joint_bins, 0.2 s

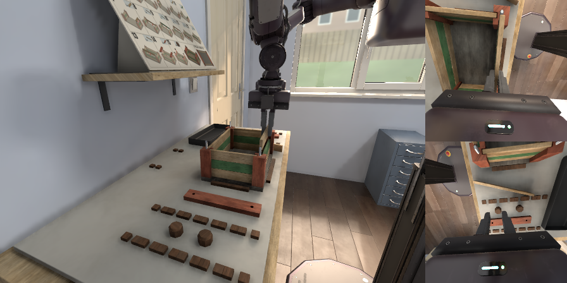R joints 92 33 -116 108 -66 -6 69, 412 -120 154, 0 0 -100, 100 9 0, 26. L joints 84 36 -109 114 -70 -14 82, 367 116 142, 0 0 -100, -100 -8 0, 7. Torso joints 943. Camera 251 702 323, 43 -83 -34, -89 -45 -3

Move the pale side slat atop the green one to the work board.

128 128 128 128 128 128 128 60 130 129 130 131 125 130 130 0 128
